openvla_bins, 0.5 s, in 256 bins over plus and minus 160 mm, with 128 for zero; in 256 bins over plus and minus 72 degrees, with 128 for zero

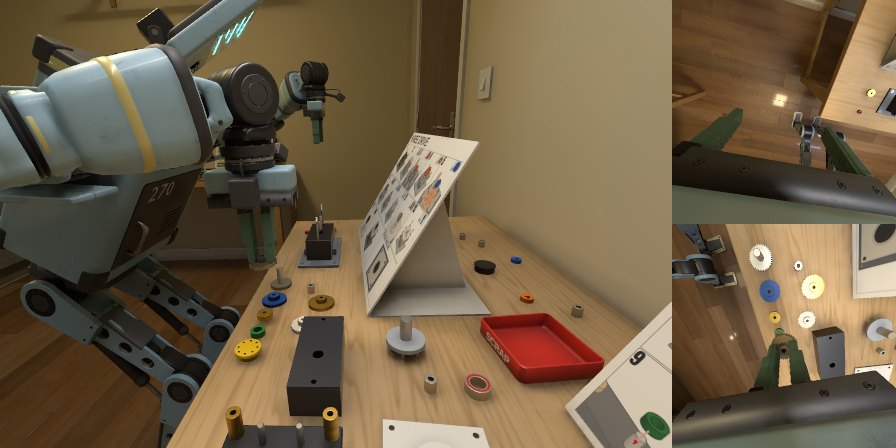R -107 41 449, 5 95 31, 100 -3 -6, 14. L -61 -294 1087, 5 95 30, -5 31 -95, 110. Base. Camera 297, -5 -95 -30

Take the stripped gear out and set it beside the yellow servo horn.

119 163 72 128 128 128 23 128 128 128 128 128 128 255 128 128 128
